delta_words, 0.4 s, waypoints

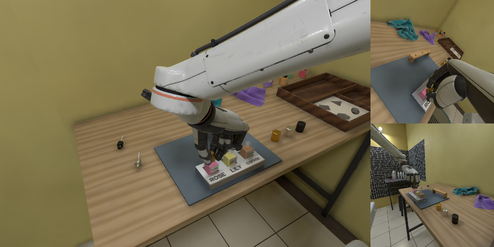R 62 420 439, 0 100 0, 69 0 72, 11, tips 21 50 177, 34 83 178, 9 80 178, -15 61 79, -31 60 72. Camera 513, -2 58 82, 100 3 0

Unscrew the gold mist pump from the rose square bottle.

R right 1 near 1 ccw 17 close 11t501514496i498492498m500495498r500500500l501500500
